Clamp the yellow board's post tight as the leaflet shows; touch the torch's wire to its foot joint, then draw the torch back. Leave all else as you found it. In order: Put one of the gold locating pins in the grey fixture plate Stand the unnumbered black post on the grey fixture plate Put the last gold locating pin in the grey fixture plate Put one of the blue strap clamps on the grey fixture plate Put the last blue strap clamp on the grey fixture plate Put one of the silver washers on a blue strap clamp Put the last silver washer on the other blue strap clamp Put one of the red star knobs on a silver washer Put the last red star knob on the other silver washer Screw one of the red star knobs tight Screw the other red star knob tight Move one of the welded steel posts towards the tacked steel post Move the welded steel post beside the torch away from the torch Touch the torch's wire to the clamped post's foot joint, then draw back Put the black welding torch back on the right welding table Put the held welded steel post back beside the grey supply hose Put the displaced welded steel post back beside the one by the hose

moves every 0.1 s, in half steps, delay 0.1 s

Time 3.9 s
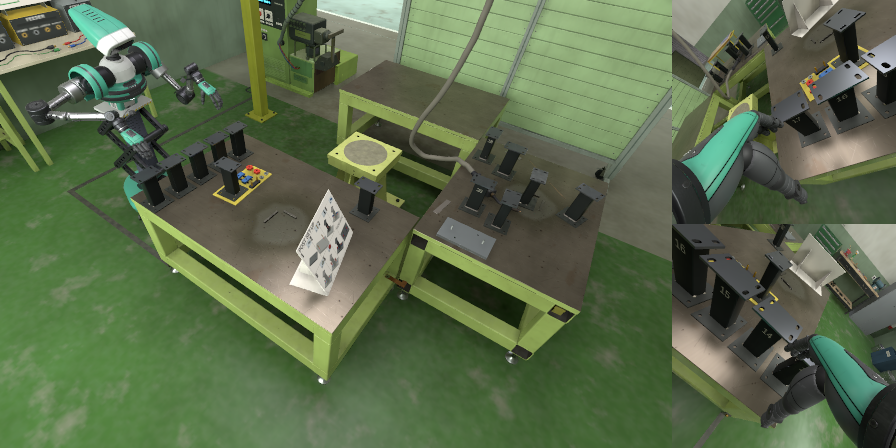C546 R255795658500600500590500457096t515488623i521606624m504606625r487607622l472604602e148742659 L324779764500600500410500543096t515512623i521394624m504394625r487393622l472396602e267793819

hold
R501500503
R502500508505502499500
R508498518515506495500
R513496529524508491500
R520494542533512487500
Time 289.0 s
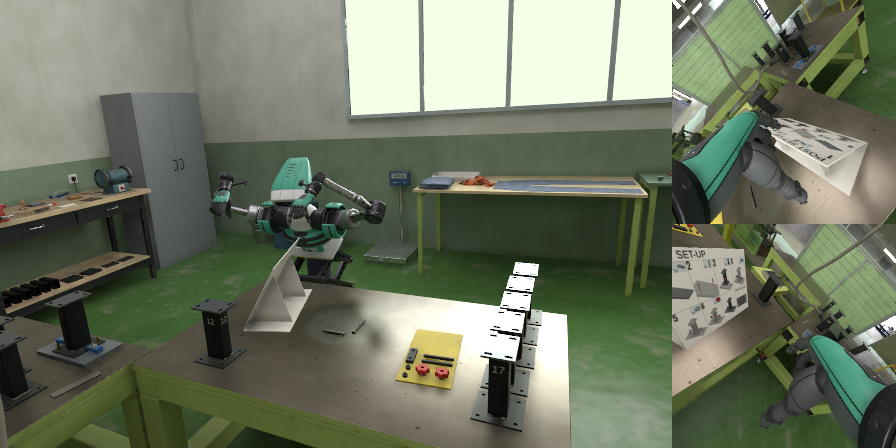C515 R366624786499599489492489401071t515488623i515605624m506543574r490540566l479539559e337626875 L460625742492599493570510571071t515512623i515395624m506456574r490460566l478460559e553627777

B500576501
B500574500
B500572500
B500569500
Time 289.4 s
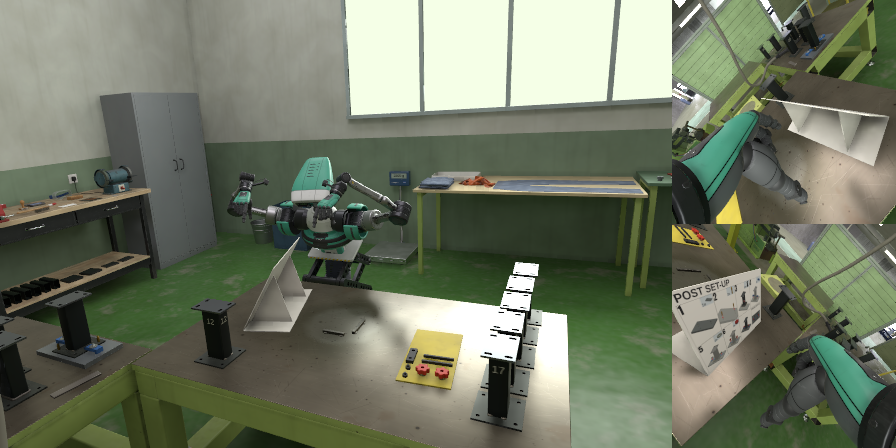C515 R394624773499599490493489401071t515488623i515605624m506543574r490540566l479539559e364626862 L488625730492599493570510571071t515512623i515395624m506456574r490460566l478460559e581627765

B500566501
B500563501
B500560500
B500557500
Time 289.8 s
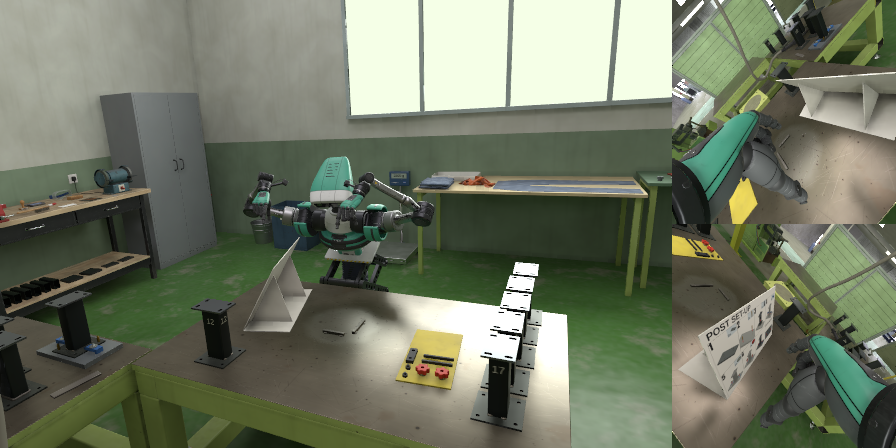C515 R418624762499599490493489401071t515488623i515605624m506543574r490540566l479539559e388626852 L513625719492599493569510571071t515512623i515395624m506456574r490460566l478460559e604627755

B500553500
B500548501
B500543500
B500538500
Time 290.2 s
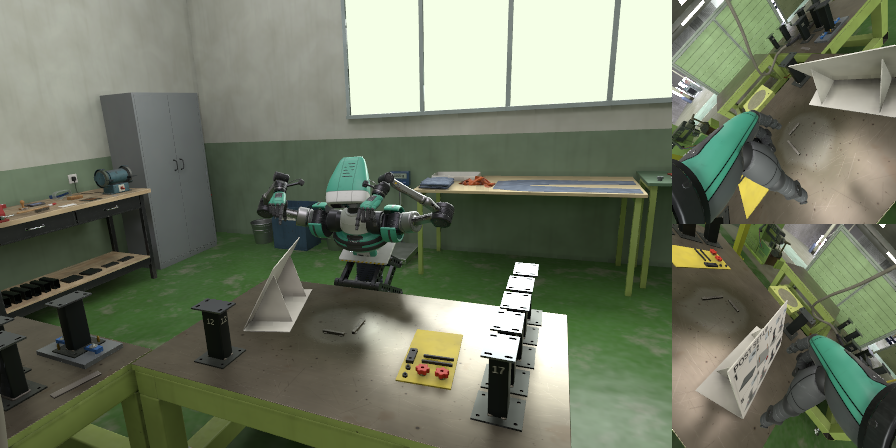C515 R437624754499599490493490401071t515488623i515605624m506543574r490540566l479539559e406626843 L532625710492599493569510571071t515512623i515395624m506456574r490460566l478460559e623627747

B500534500
B500529501
B500524500
B500518500
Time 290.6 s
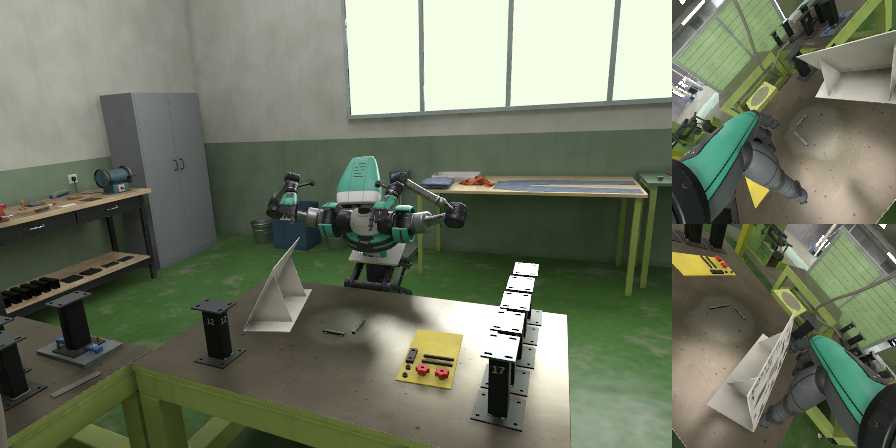C515 R449624748499599490493490401071t515488623i515605624m506543574r490540566l479539559e417626838 L544625705492599493569510571071t515512623i515395624m506456574r490460566l478460559e634627742

B500512500
B500507500
hold
B500504500
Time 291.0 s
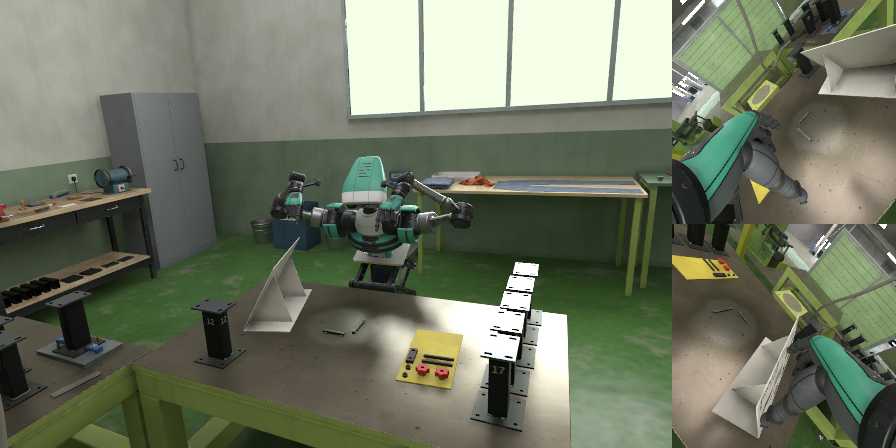C515 R453624747499599490493490401071t515488623i515605624m506543574r490540566l479539559e420626837 L548625703492599493569510571071t515512623i515395624m506456574r490460566l478460559e637627740

B500509500
B500515500
B500520500
B500525501
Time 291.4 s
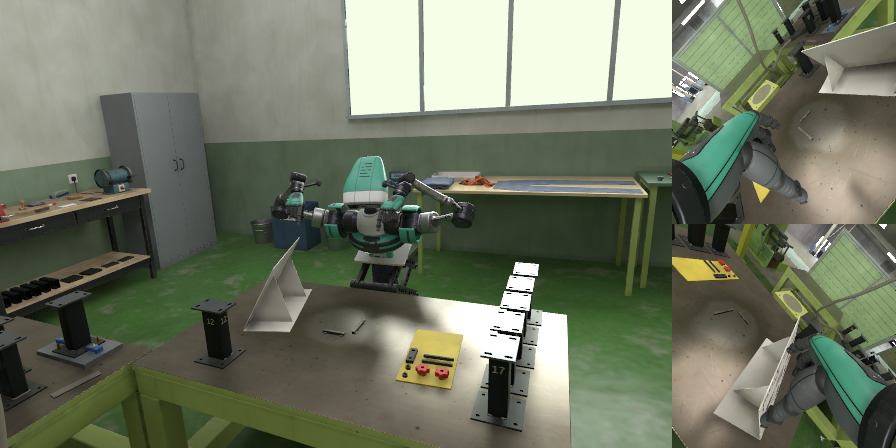C515 R455624745499599489493489401071t515488623i515605624m506543574r490540566l479539559e423626836 L550625702493599493569510571071t515512623i515395624m506456574r490460566l478460559e640627739

B500531500
B500536500
B500540500
B500545501
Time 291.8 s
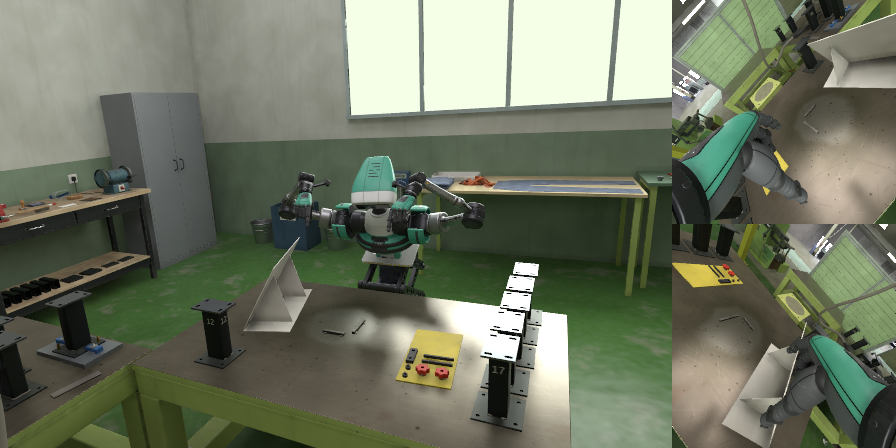C515 R466624741499599489493489401071t515488623i515605624m506543574r490540566l479539559e434626831 L561625697493599493569510571071t515512623i515395624m506456574r490460566l478460559e651627734

B500550500
B500554500
B500557500
B500561501
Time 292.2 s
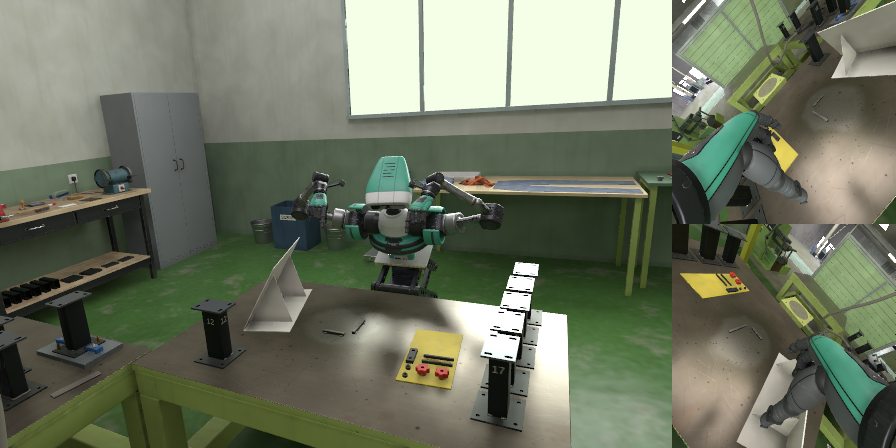C515 R487624731499599489493489401071t515488623i515605624m506543574r490540566l479539559e457626820 L582625688492599493569510571071t515512623i515395624m506456574r490460566l478460559e674627724

B500565500
B500568501
B500571501
B500573501
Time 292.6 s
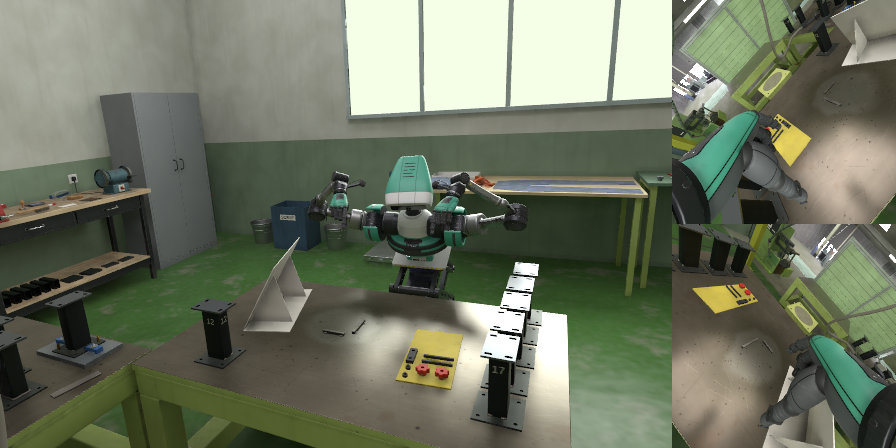C515 R508624722499599489493489401071t515488623i515605624m506543574r490540566l479539559e475626812 L603625679492599493569510571071t515512623i515395624m506456574r490460566l478460559e692627716

B500575500
B500577500
B500578500
B500579501
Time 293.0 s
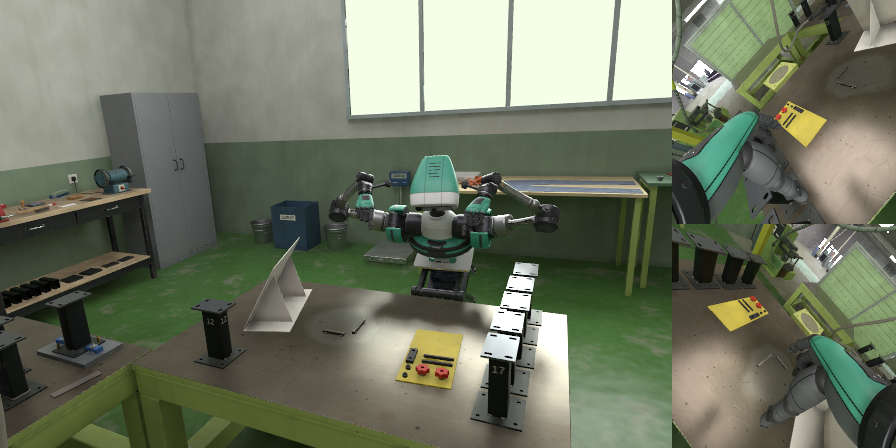C515 R539624708499599489493489401071t515488623i515605624m506543574r490540566l479539559e509626797 L634625665493599493569510572071t515512623i515395624m506456574r490460566l478460559e727627701

B500579501
B500579500
B500579500
B500578501
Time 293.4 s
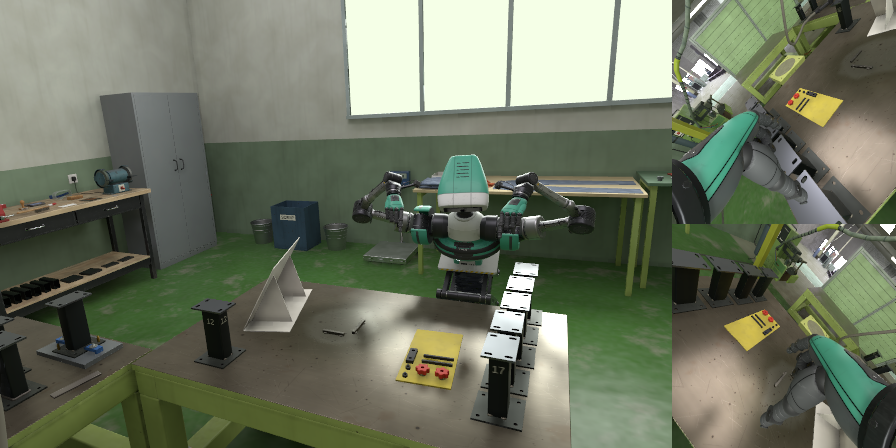C515 R565624697499599490493489401071t515488623i515605624m506543574r490540566l479539559e531626787 L660625654492599493569510572071t515512623i515395624m506456574r490460566l478460559e748627691

B500577501
B500576501
B500574500
B500572500
